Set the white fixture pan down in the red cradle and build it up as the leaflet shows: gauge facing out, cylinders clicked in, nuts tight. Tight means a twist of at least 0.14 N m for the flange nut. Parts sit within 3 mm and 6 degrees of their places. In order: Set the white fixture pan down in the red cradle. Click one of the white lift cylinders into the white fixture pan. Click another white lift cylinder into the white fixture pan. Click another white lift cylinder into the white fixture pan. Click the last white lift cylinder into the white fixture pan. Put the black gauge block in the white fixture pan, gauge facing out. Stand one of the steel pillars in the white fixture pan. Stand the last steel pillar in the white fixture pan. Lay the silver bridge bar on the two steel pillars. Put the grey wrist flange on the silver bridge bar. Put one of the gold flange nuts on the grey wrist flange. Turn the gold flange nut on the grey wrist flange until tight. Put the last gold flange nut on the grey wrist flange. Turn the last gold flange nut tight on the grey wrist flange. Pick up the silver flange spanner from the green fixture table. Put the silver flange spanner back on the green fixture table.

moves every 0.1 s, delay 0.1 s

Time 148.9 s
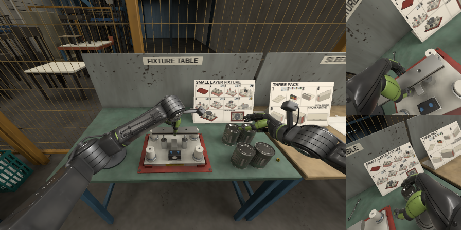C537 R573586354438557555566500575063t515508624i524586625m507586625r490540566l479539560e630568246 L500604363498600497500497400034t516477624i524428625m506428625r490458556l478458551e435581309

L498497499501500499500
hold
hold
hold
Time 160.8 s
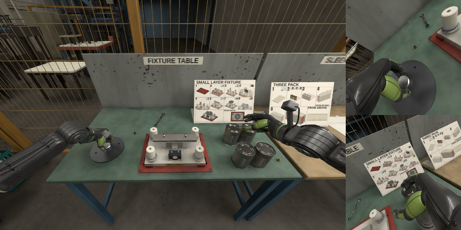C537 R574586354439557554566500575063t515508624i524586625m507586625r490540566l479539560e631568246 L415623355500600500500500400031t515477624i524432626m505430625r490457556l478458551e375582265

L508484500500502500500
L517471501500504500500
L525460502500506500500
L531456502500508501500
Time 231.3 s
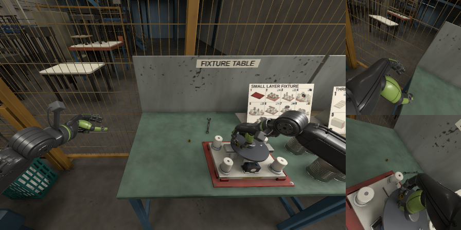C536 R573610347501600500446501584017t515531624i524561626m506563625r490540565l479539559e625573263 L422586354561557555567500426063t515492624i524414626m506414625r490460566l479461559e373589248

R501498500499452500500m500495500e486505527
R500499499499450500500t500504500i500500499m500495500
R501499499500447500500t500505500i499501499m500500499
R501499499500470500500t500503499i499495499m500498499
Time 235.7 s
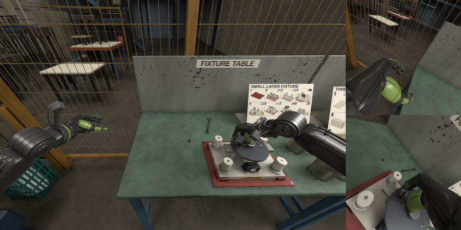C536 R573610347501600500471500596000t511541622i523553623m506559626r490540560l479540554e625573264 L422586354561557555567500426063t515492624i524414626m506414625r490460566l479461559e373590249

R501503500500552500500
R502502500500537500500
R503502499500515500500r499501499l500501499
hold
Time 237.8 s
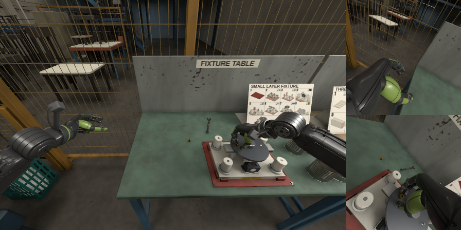C536 R573611347501600500462500593021t515529625i524565625m506565625r490540566l478539559e625573263 L422586354561557555567500426063t515492624i524414626m506414625r490460566l479461559e373589248

hold
hold
R500499499
Rt500506499i500496500m500495499
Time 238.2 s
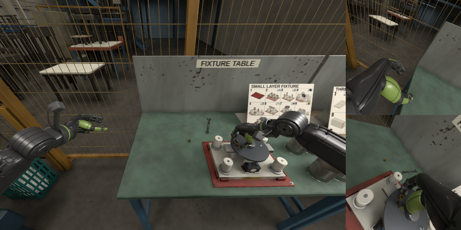C536 R573610347500600500458500591021t515529625i524565625m506565625r490540566l478539559e626572262 L422586354561557555567500426063t515492624i524414626m506414625r490460566l479461559e373589248

Rt500507499m500495499
R500500499t500506500i500495500m500495500
Rt500504500i500495500m500496500
Rt500499500i500495500m500496500
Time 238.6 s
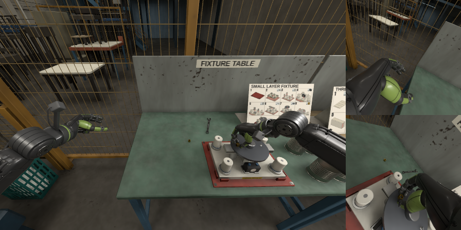C536 R573610347500600500458500591011t515534624i524561625m506560625r490540566l478539559e626572263 L422586354561557555567500426063t515492624i524414626m506414625r490460566l479461559e373589248

Ri500495500m500495500
Rt501508498i499497499m500497499r500500499
Rt502517495i498494497m500494497r500500497l501501498
Rt503524491i498490495m499491494
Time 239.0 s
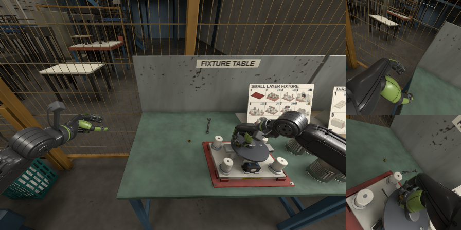C536 R573611347500600500458500591007t515535624i524558626m506557625r490540566l478539559e626572262 L422586354561557555567500426063t515492624i524414626m506414625r490460566l479461559e373589248

Rr500500497l501501497
R500499499500501500500i498488496m499490495r500500497
R500499499500507500500i497489496r500500497l500500498
R499498499500515500500r500500497l500500498
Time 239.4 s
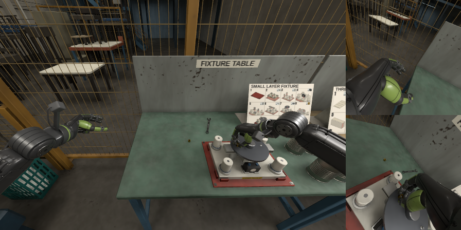C536 R573611347500600500459500591004t514538624i525557625m505556624r490540562l479540556e626572263 L422586354561557555567500426063t515492624i524414626m506414625r490460566l479461559e373589248

R499499500500519500500
R499499500500519500500r500501497l500501498
R499499499500519500500
R499499500501518500500
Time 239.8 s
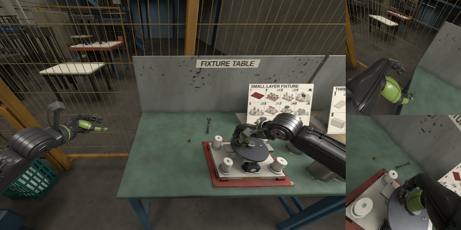C536 R573611347500600500486500599004t512538624i524557625m505557625r490541559l479541553e625573264 L422586354561557555567500426063t515492624i524414626m506414625r490460566l479461559e373589248

R499499500501512500500t507520492r500501498l500501498
Rt508521492m501495497
hold
Rt509520492i497488495m500495498r499501499
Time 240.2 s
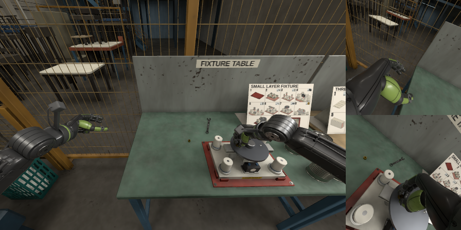C536 R573611347500600501500499600002t511539623i524557625m506553623r490542557l478542551e624575266 L422586354561557555567500426063t515492624i524414626m506414625r490460566l479461559e373590248

Rt507516494i497490496m500496498
Rt503506498i499496499m500499500r500501500
Rt500499500i500501500m500502501r501499500
Rt500497500i500503500m500505501
Rt500496500i500505500m500507501
Rt502491500i500508500m501513502r500499502l500500502
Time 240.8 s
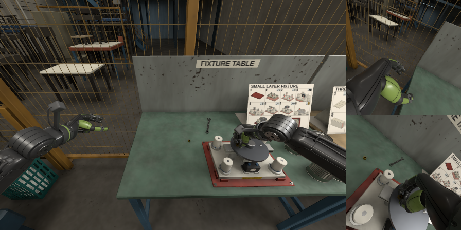C536 R573611347500600501500499600006t511536624i524560625m505553623r491542556l478542551e624575266 L422586354561557555567500426063t515492624i524414626m506414625r490460566l479461559e373590248

Rt504491500i500506500m501514502r499499506l500498505
Rt503494501i499503500r499499505l500499503
Rt502499501m500503501l501498505
Rm500498500r500500502
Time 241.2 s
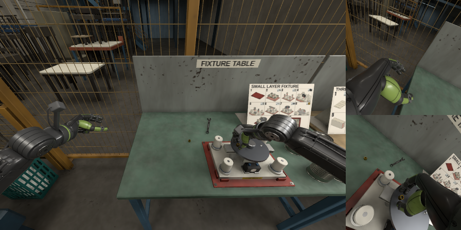C536 R572611347500600501500499600026t514527624i524566625m506568625r490540561l478541555e624575266 L422586354561557555567500426063t515492624i524414626m506414625r490460566l479461559e373589248

Rr500500502
Rr500500502l500500502
Rr500500502
R500497499r500500502
R500487499r500500502
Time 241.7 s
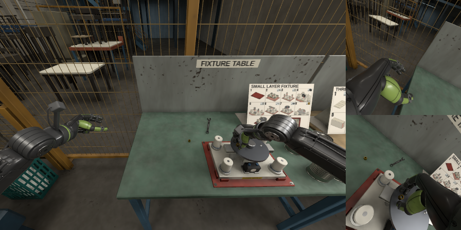C536 R573611347500600501500499600023t515528625i523566625m506566625r490540564l478539559e624575266 L422586354561557555567500426063t515492624i524414626m506414625r490460566l479461559e373589248

R500474499
R500469499
R500471499
R500483499499500500500
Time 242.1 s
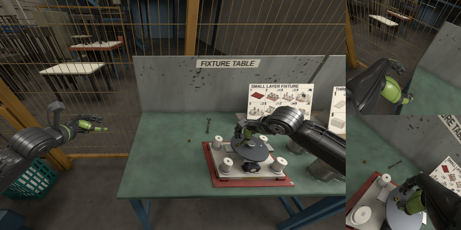C536 R573602347500600501500499600023t515528625i523566625m506566625r490540566l478539559e624573267 L422586354561557555567500426063t515492624i524414626m506414625r490460566l479461559e373589248

R500494499
hold
hold
hold
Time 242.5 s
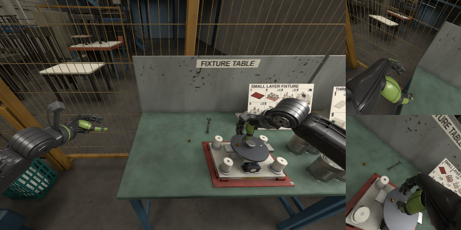C536 R573598347500600500500500600023t515528625i523566625m506566625r490540566l478539559e623572269 L422586354561557555567500426063t515492624i524414626m506414625r490460566l479461559e373589248

Rt500496500i500505501m500497499
Rt500485502i498517503m499486488
Rt500471501i497530501m499477469
Rt501467498i494531497m500482457
Rt501475496i494522495m501494465
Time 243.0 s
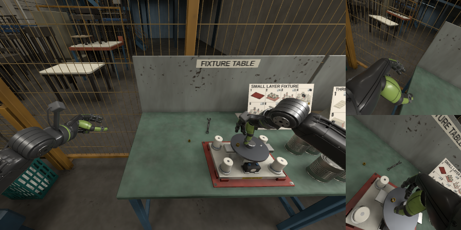C536 R573598347500600500500500600046t515507627i521590628m505545602r490540566l478539559e623572269 L422586354561557555567500426063t515492624i524414626m506414625r490460566l479461559e373589248

Ri495510497m501501482
Rt500494499m500501494
Rm500500498
hold
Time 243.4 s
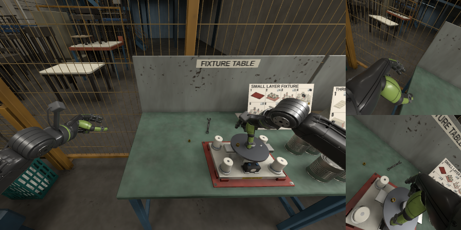C536 R573598347500600500500500600072t515488623i515606624m506544575r490540566l478539559e623572269 L422586354561557555567500426063t515492624i524414626m506414625r490460566l479461559e373589248

Rt500504501i500497501
R493505504500499500500t500508502i500496501m500500499
R485512511t500508501i500497501m500500499
R477519518500498500500t500507501i500493501m500499500e485512521
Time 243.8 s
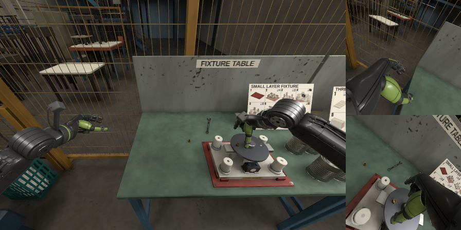C536 R570599349500600500499500600065t515493624i515602625m506544574r490540566l478539559e622572270 L422586354561557555567500426063t515492624i524414626m506414625r490460566l479461559e373589248

R471523523501496500500t500506501i500492502m500500499r500500499e480514525
R468525525501496500500t500503500i500496500m500500501r500501500e477516526
R468525524500497500500t500506499i500493498r500500501
R468525524501496500500t500508494i500492494m500500501r500500501
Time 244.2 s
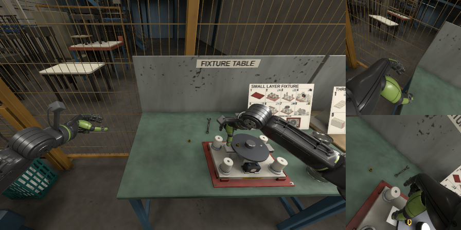C536 R558610359500600500494500600055t515500625i515595626m506543574r490541566l478539559e614579280 L422586354561557555567500426063t515492624i524414626m506414625r490460566l479461559e373589248

R468525524501496500500t500511488i500489488
R468526525501497500500t500511484i500488484
R468526525501496500500t501510487i501490488
R469526524501496500500t501512493i501490494
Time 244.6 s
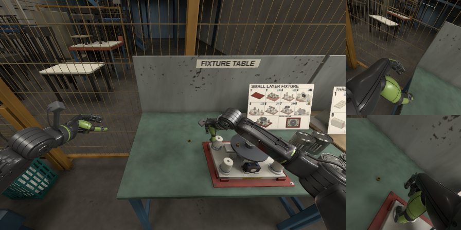C536 R543622370500600500489500599032t516514611i516578611m506543575r490540567l478539559e601585291 L422586353561557555567500426063t515492624i524414626m506414625r490460566l479461559e373589248

R470524523501497501500t500502499i500501500r500500499
R476519519501497501500t500507498i501495498m500500497r500500497l501500498
R483514514501498500500t501507499i501494499m500500499r500500499l501500500
R492507507t501502499i501494499m500500501r500500501
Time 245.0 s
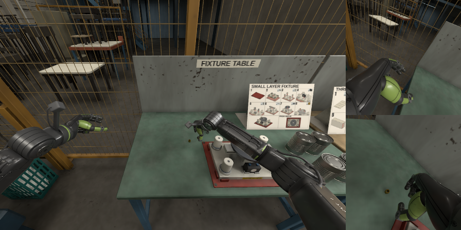C537 R532632380500600500483500599021t516522607i517572607m506544573r490540565l479539558e588590297 L422586353561557555567500426063t515492624i524414626m506414625r490460566l479461559e373589248

Rt500499500i500496501
Rt500501500m500500501
Ri500498500
hold
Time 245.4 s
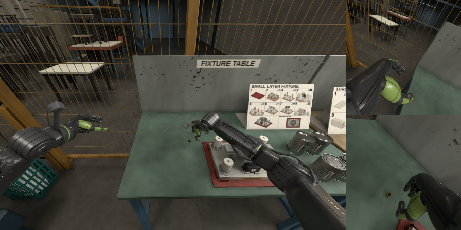C537 R530633381500600501483499599015t517525606i517567608m506543574r490540566l479539559e585590299 L422586353561557555567500426063t515492624i524414626m506414625r490460566l479461559e373589248

Rt500503499i501494498m500500498r500500499l500500499
R500500499500498500500t500501500i500498500m500500499l500499500
R498502499500493500500t501504499i501495499m500500498r500500498l500500499
R495505498500489500500t500500501i499503501m500500501r500500501l500500501
